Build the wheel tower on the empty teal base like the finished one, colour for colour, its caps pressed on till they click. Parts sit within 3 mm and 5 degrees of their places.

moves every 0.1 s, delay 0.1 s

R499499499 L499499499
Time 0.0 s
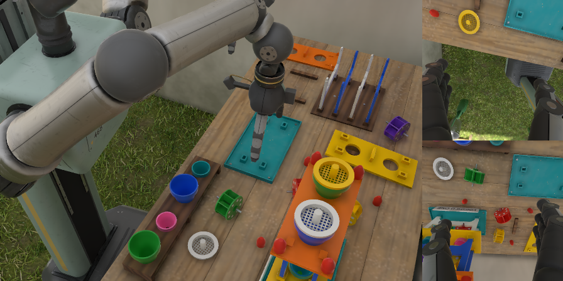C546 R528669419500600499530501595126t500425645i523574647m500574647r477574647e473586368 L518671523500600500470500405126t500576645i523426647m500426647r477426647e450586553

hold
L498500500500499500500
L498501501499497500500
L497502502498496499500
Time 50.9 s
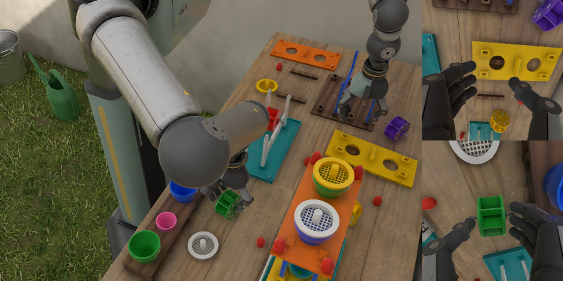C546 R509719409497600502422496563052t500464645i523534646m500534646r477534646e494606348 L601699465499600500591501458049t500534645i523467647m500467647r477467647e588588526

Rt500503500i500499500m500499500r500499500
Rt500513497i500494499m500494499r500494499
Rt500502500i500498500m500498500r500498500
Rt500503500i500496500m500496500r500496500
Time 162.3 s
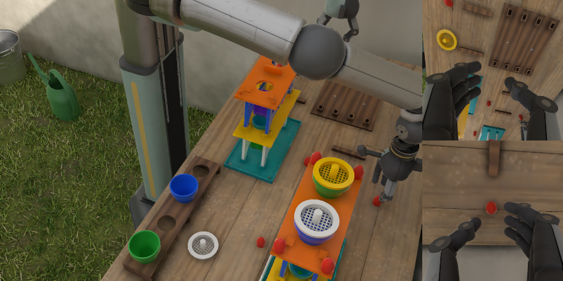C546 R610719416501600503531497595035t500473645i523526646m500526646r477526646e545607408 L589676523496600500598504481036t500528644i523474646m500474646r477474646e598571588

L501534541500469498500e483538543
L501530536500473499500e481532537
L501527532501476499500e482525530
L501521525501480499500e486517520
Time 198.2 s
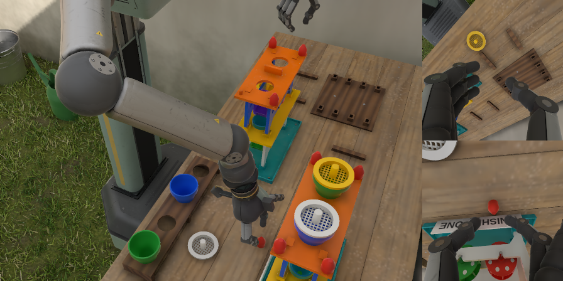C546 R526719386525597492542496591036t500472645i523603629m500526646r477603629e452601379 L564669539499600500594501535040t500529645i523472647m500472647r477472647e564570606

R498507504
R499510502
R503512500
R504514500
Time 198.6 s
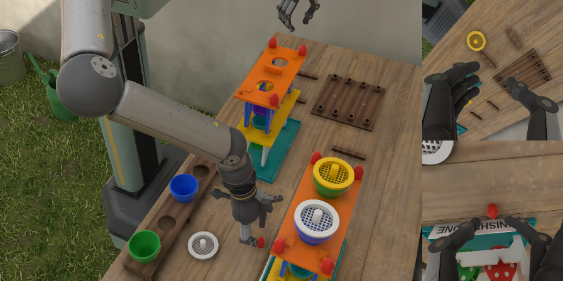C546 R526722386525596493542496591036t500472645i523603629m500526646r477603629e453602379 L564669539499600500594501535040t500529645i523472647m500472647r477472647e564570606

R503513500
R502511500
R502507500
R501505500
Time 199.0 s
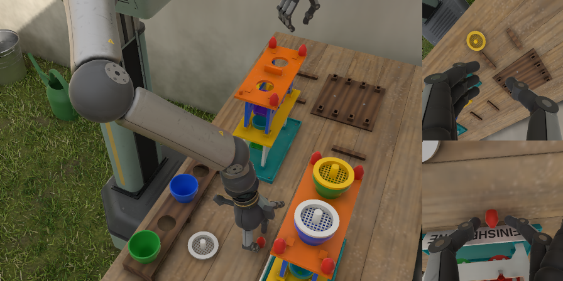C546 R528727386525596493542496591036t500472645i523603629m500526646r477603629e456606380 L564669539499600500594501535040t500529645i523472647m500472647r477472647e564570606

R500503500
R500501500
hold
hold
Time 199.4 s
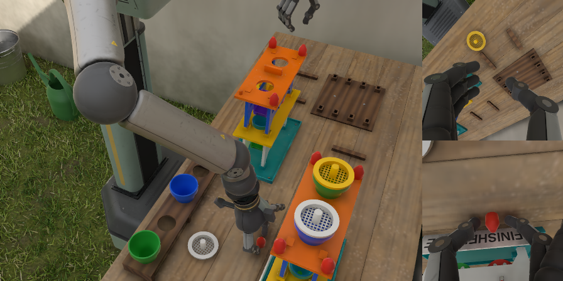C546 R528730386525596493542496591036t500472645i523603629m500526646r477603629e457607380 L564669539499600500594501535040t500529645i523472647m500472647r477472647e564570606

Rt500504500m500497500
Rt500507500m500493500
Rt500510500m500490500
hold
Rt500505499i500498501m500495499r500499501
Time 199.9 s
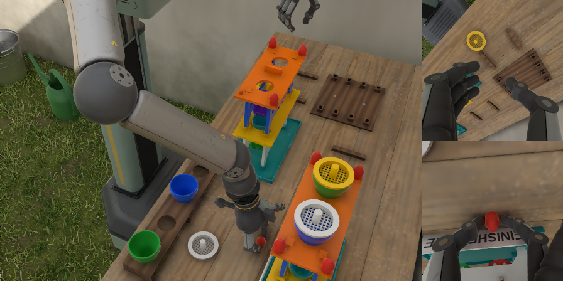C546 R528730386525596493542496591022t500479645i523603629m500519647r477603629e457607380 L564669539499600500594501535040t500529645i523472647m500472647r477472647e564570606

Rt500508497i500495504m500488496r500494505
Rt500512495i500494505m500481492
Rt500512495i500494505r500494505
R499495500t500513495i500494505m500482492r500494505
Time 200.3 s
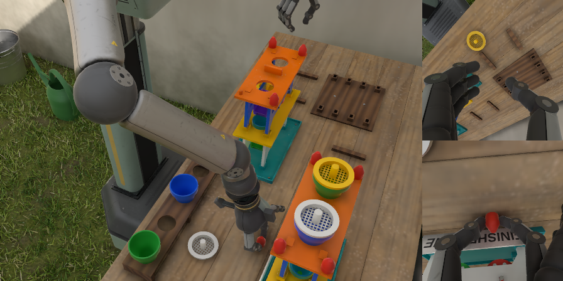C546 R528730386525596493542496591017t500482644i523599632m500516646r477598633e457607380 L564669539499600500594501535040t500529645i523472647m500472647r477472647e564570606

R499487500t500510496i500493505m500485494r500493505
R500477501t500510497i500493504r500493505
R499468501i500493504r500493504e491483496
R499464501500497500500i500493504r500493504e490480496
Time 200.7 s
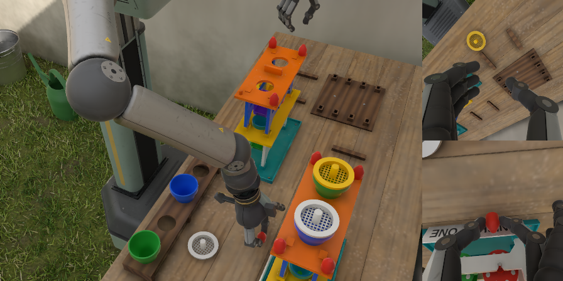C546 R528725386525596493542496591016t500482644i523590638m500516646r477591638e455605380 L564669539499600500594501535040t500529645i523472647m500472647r477472647e564570606

R498464502500492500500i500493504r500493504e487481496
R498466507500485500500t500512496i500493504m500483493r500493504e487483497
R497468513500478500500t500512495i500493503m500482492e487487498
R496468520500473501500e486492500
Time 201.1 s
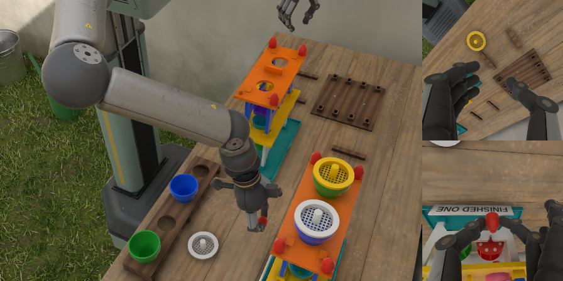C546 R528708388527596497526496597016t500482645i523581643m500516646r477582644e449596378 L564669539499600500594501535040t500529645i523472647m500472647r477472647e563570607

R495468527500470501500
R495468531500468500500
R495467534500466500500
R494467535500466501500
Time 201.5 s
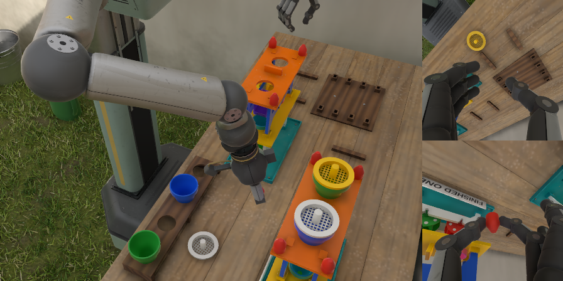C546 R526694400525596509479496598016t500483644i523577645m500516646r477580645e443592377 L564669539499600500594501535040t500529645i523472647m500472647r477472647e563570606

R494468534500467501500
R495468534500466500500e510482502
R495468535500466500500
R494467535500466501500
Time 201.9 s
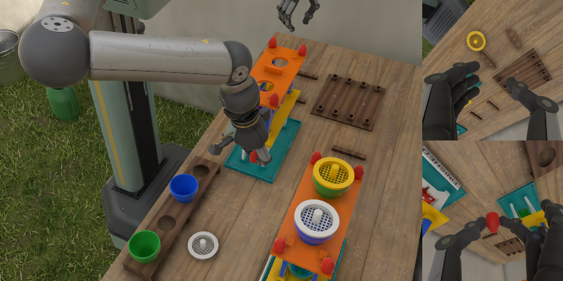C546 R523680415517596520433496574016t500483644i523577645m500516646r477580645e444586378 L564669539499600500594501535040t500529645i523472647m500472647r477472647e564570606

R494468534500467501500
R495468535500466501500
R495468535500467501500
R495468535500467500500e526473511
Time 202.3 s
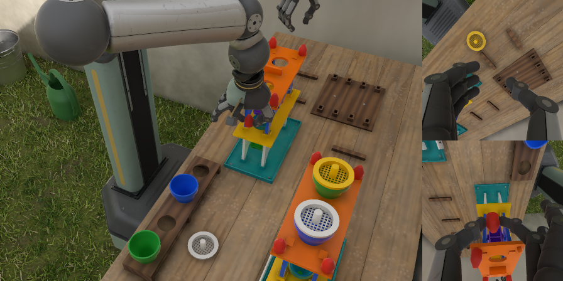C546 R520666430504597525405496532016t500483644i523577645m500516646r477580645e452578380 L564669539499600500594501535040t500529645i523472647m500472647r477472647e564570606

R494469534500468500500e525468514
R494474533500470501500
R494482532500473501500
R496495524501479500500
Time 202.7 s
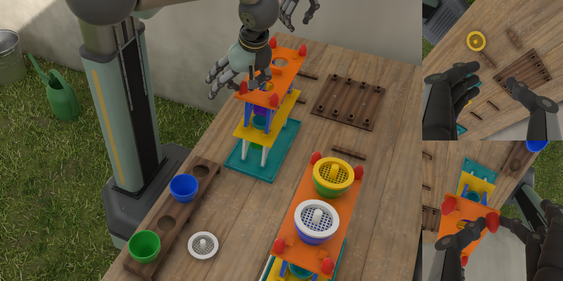C546 R517654444492597524401495485016t500482644i523577645m500516646r477580645e463566386 L564669539499600500594501535040t500529645i523472647m500472647r477472647e564570606

R498510512501485500500
R499514504500492500500
R499507500500497500500
hold
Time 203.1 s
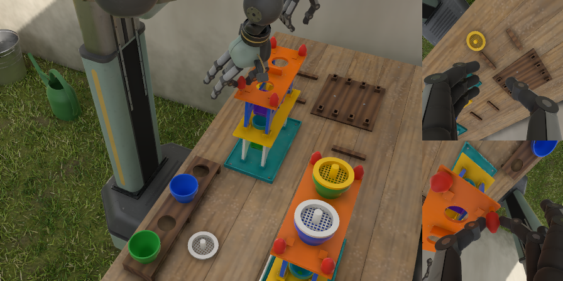C546 R517657449487597522406495466016t500482644i523577645m500516646r477580645e470564389 L564669539499600500594501535040t500529645i523472647m500472647r477472647e564570606

hold
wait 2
R499500500
hold
hold
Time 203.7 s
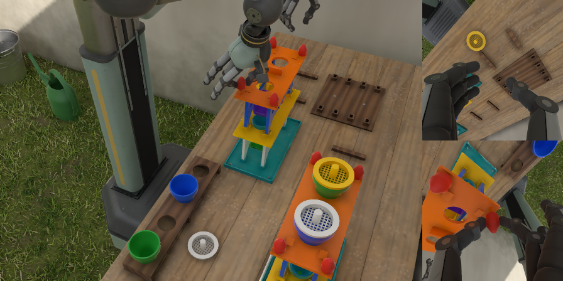C546 R517657449487597522406495466016t500482644i523577645m500516646r477580645e470565389 L564669539499600500594501535040t500529645i523472647m500472647r477472647e564570606

hold
R499501500
R499503501499500501500
R499505501499500502500
R499504501499500501500
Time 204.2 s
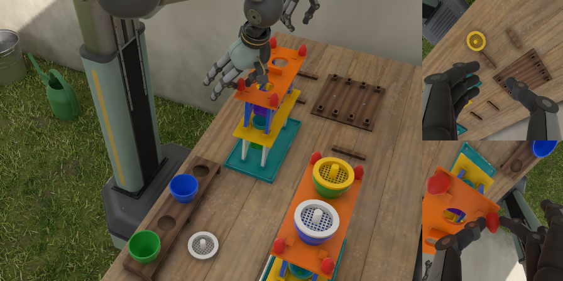C546 R516658449486597521406494466016t500482644i523577645m500516646r477580645e471565389 L564669539499600500594501535040t500529645i523472647m500472647r477472647e564570606

R499504500
R499504500
R498504500
R498504501
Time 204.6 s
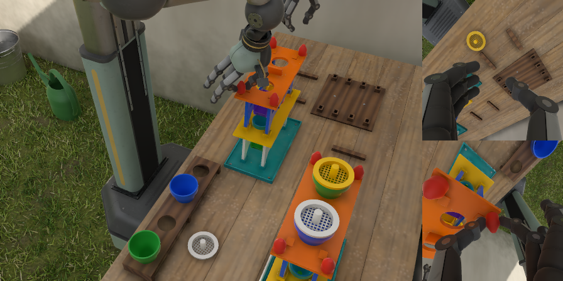C546 R517660449485597521406493466016t500483644i523577645m500516646r477580645e473566390 L564669539499600500594501535040t500529645i523472647m500472647r477472647e564570606

R499504501
R499503500
R499503500
R499499500
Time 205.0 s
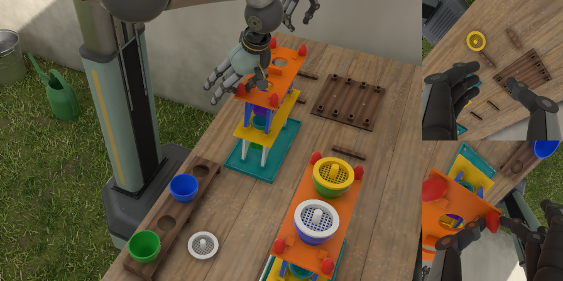C546 R517662449485597521406493466016t500483644i523577645m500516646r477580645e473567389 L564669539499600500594501535040t500529645i523472647m500472647r477472647e564570606

hold
hold
hold
hold
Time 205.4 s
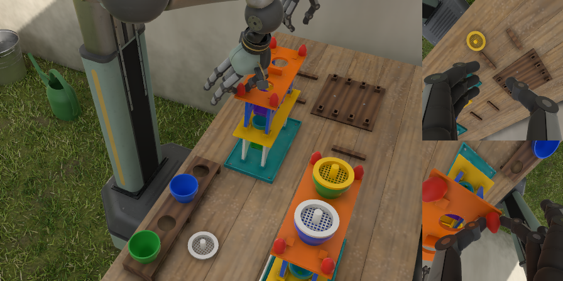C546 R517662449485597521406493466016t500483644i523577645m500517646r477580645e473567389 L564669539499600500594501535040t500529645i523472647m500472647r477472647e564570606

hold
Rt500505499m500490497
R499499500500501500500t500501500m500499500
Rt500499500m500501500
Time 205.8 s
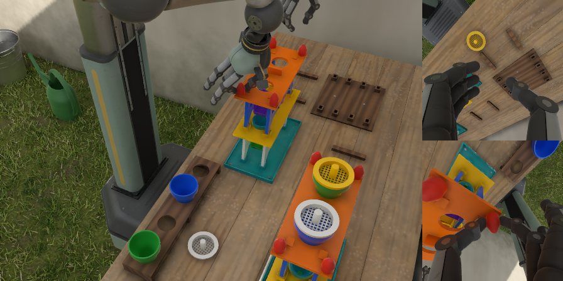C546 R517661449485597521406493466017t500483644i523577645m500517646r477580645e473567389 L564669539499600500594501535040t500529645i523472647m500472647r477472647e564570606

R499500500500500500500
Rt500499499m500500499
Rt500498500i500502499m500501500r500501499
Rt500494500i500505498m500505500r500504498
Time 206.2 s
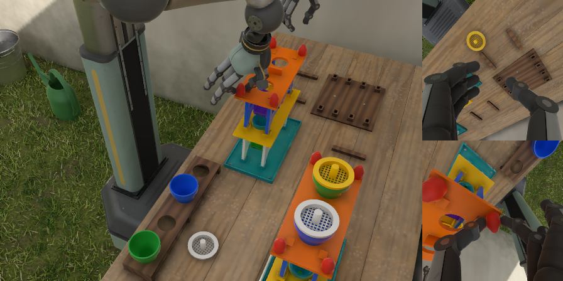C546 R517661449485597521406493466020t500482644i523577645m500519646r477580645e473567389 L564669539499600500594501535040t500529645i523472647m500472647r477472647e564570606

R498498501t500491501i500514493m500506500r500513492
R498489501t500490501i500517491r500514492
R499480500i500513491r500513491
R499476500t500498500i500511492r500511492
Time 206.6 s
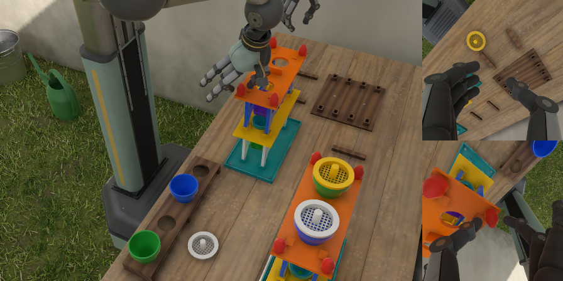C546 R517658449485597521406493466033t500474645i523593637m500524646r477593637e473566389 L564669539499600500594501535040t500529645i523472647m500472647r477472647e564570606

R499479501i500504497r500504496
R499487501t500501500i500507493r500507494
R499495500i500504496r500504497
Ri500503497
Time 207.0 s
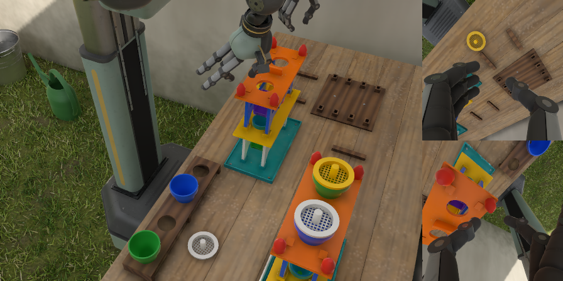C546 R516651449485597521406493466035t500473645i523600631m500525646r477599633e470562390 L564669539499600500594501535040t500529645i523472647m500472647r477472647e564570606

Rr500503497
Rr500502498
Rt500493503i500497503m500507502r500498502
Rt500477505i500488509m500520504r500488509
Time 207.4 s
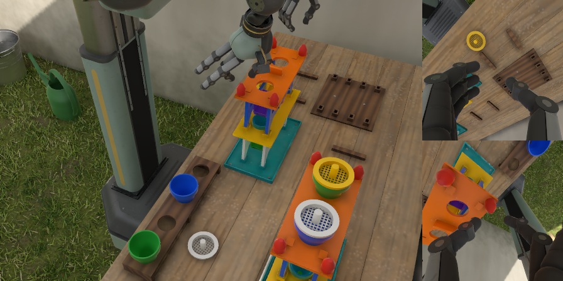C546 R517651449485597521406493466035t500473645i523602630m500525646r477602630e470562390 L564669539499600500594501535040t500529645i523472647m500472647r477472647e564570606

Rt500462503i500478514m500536503r500479514
Rt500462499i500476514m500537499r500476514
Rt500469495
Rt500482495m500516496r500491504
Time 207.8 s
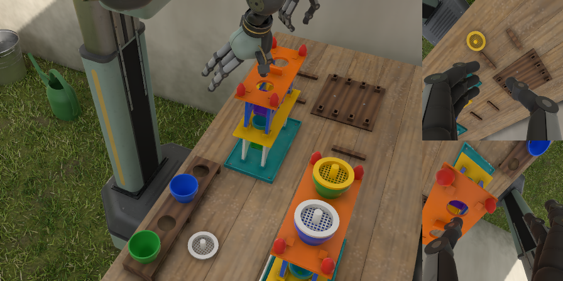C546 R517651449485597521406493466108t500437649i523580644m500563650r477580644e470562390 L564669539499600500594501535040t500529645i523472647m500472647r477472647e564570606

hold
hold
R498500500498506499500t500500499i500497500m500499499r500498500 L498494489500505500500t500498500i500502500m500502500r500502500
R498501501496514497500t500504500i500494500m500496500r500495500 L497489477500511500500t500495500i500505500m500505500r500505500
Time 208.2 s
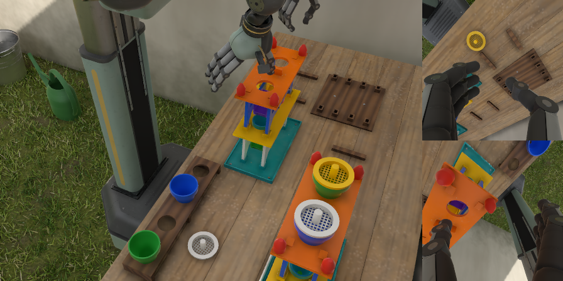C546 R517652449486597521406493467126t500425645i523574647m500573647r477574647e470562390 L564669539499600500594501534040t500529645i523472647m500472647r477472647e564570606

R498501500494519497500t500505500m500495500 L495484465500516500500m500505500
R497501500493521497500t500504500i500496500m500495500r500496500e498497500 L494481458500519500500t500495500i500505500m500505500r500505500
R498502501493523497500t500504500i500496500m500496500r500496500 L494479454500521500500t500495500i500505500m500505500r500505500
R498502502492525498500t500503500i500496500m500496500r500496500 L495478451500523500500t500495500i500505500m500505500r500505500e502480452
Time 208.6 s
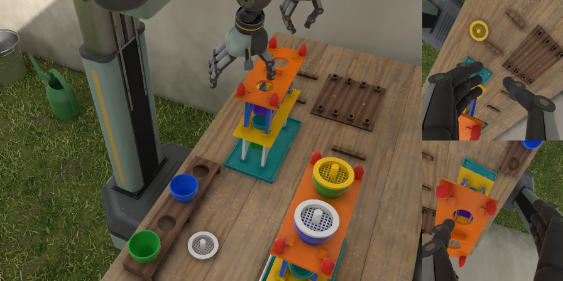C546 R516652449495599514400496497119t500430645i523568647m500567647r477568647e469562389 L563662523499600500600501509029t500524645i523478647m500477647r477478646e567564593

R498502502492524499500t500503500i500496500m500496500r500496500 L495478451500524500500t500495500i500505500m500505500r500505500e498480451
R499501502493522500500t500503500i500496500m500496500r500496500 L494478453500523500500t500495500i500505500m500505500r500505500e495483454
R499501502493520500500i500496500m500496500r500496500e513487512 L494480456500521500500t500495500i500505500m500505500r500505500e494486459
R499500501494516500500t500503500i500496500m500496500r500496500e511483514 L496485463499517500500t500495500i500505500m500505500r500505500e494490465
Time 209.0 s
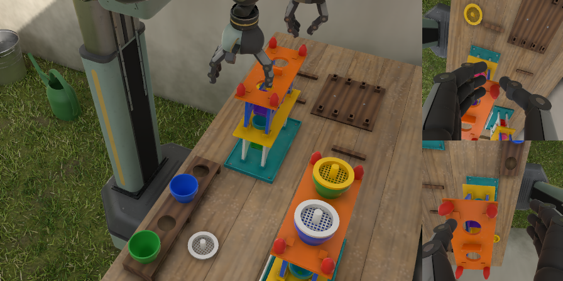C546 R516654449500600503405499532110t500434645i523562647m500562647r477563647e472560392 L561652501499600501597501474018t500519645i523483647m500483647r477484647e567556572

R499500501497509500500t500503500i500496500m500496500r500496500 L497498477499512500500t500495500i500505500m500505500r500505500
Rt500503500i500496500m500496500r500496500 L498510490500508500500t500495500i500505500m500505500r500505500
Rt500503500i500496500m500496500r500496500 L499510496500504500500t500495500i500505500m500505500r500505500
R499499501500500500500t500504500i500496500m500496500r500496500 Lt500495500i500505500m500505500r500505500
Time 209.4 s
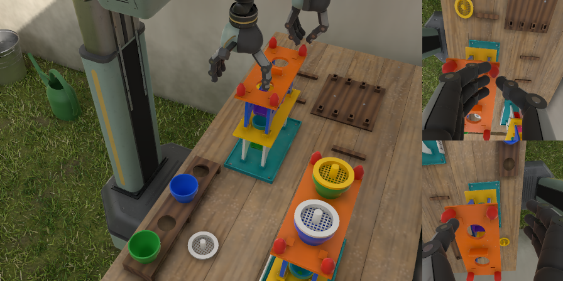C546 R516654449500600499409501542102t500438646i523557647m500557647r477558647e475556395 L560653492499600501591502458007t500513645i523489647m500489647r477489647e565554561

Ri500496500m500496500r500496500 Lt500495500i500505500m500506500r500505500
Rt500504500i500496500m500496500r500496500 L499499502t500495500i500505500m500505500r500505500
Rt500504500i500496500m500496500r500496500 Lt500499500i500501500m500501500r500501500
Ri500496500m500496500r500496500 Lt500491496i500505498m500506497r500505498
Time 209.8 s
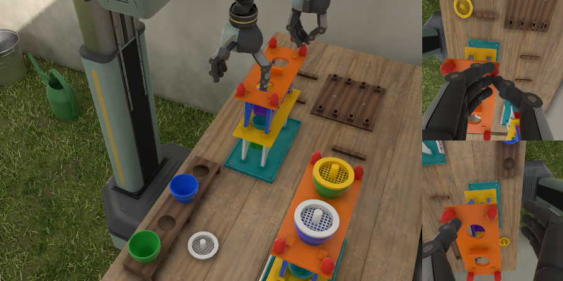C546 R516654449500600499409501542093t500442646i523553647m500552647r477553647e475556395 L560653492499600500591501458000t500509645i523495647m500493647r477495647e565554560

Rt500504500i500496500m500496500r500496500 L500500501t500496498i500502499m500504498r500502499
Rt500504500i500496500m500496500r500496500 L500500502t500493497i500503499m500505498r500503499
Rt500505500i500496500m500495500r500496500 Lt500498499i500500501m500504499r500500501
Ri500495500m500495500r500496500 Li500499500r500499500
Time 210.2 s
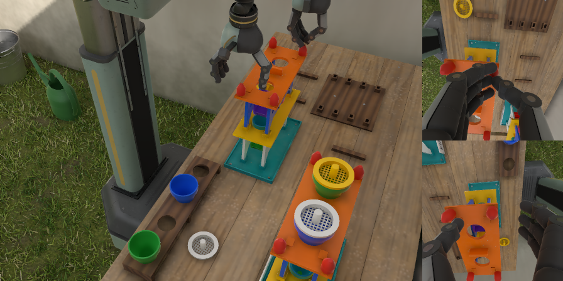C546 R516654449500600499409501542085t500446646i523548647m500548647r477549647e475556395 L561653492499600500591501458000t500507644i523497646m500493647r477498646e566555560

Rt500504500i500495500m500495500r500496500 Li500499500r500499500
Rt500504500i500495500m500495500r500496500
Rt500505500i500495500m500495500r500496500
Rt500505500i500495500m500495500r500495500
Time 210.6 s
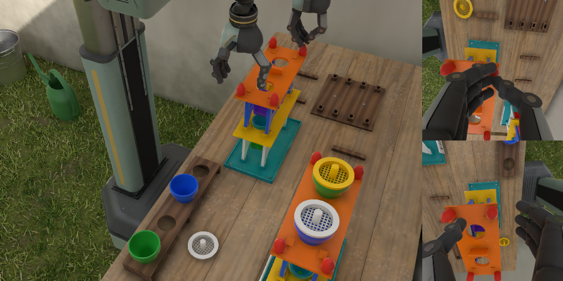C546 R516654449500600499409501542075t500450646i523543647m500542647r477544647e475556395 L561653492499600500591501458000t500508644i523497646m500493647r477497646e566555561

Rt500505500i500495500m500495500r500495500 Lt500497499
Ri500495500m500495500r500495500 Lt500498499m500503499
Rt500504500i500495500m500495500r500495500
Rt500504500i500495500m500495500r500495500
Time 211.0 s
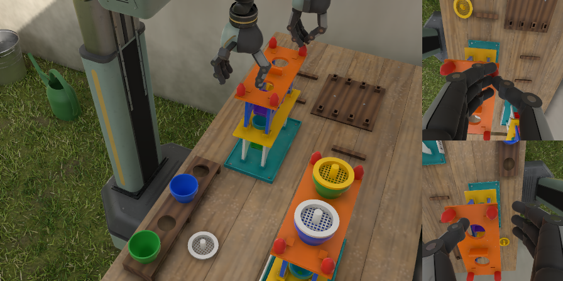C546 R516654449500600499409501542065t500454646i523538647m500537647r477539647e475556395 L561653492499600500591501458000t500508644i523497646m500493647r477497646e566555561

Ri500495500m500495500r500495500
Rt500504500i500495500m500495500r500495500
Rt500505500i500495500m500495500r500495500
Ri500494500m500494500r500494500 Lt500497499m500504498
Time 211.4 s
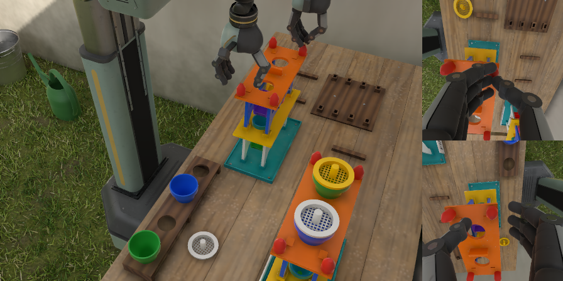C546 R516654449500600499409501542055t500458646i523531647m500531647r477533647e475556395 L561653492499600500591501458000t500508644i523497646m500493647r477497646e566555561

Rt500505500i500494500m500494500r500494500
Rt500505500i500494500m500494500r500494500
R499499502t500505500i500494500m500494500r500494500 Lm500503499
Rt500506500i500494500m500494500r500494500 Lt500498499
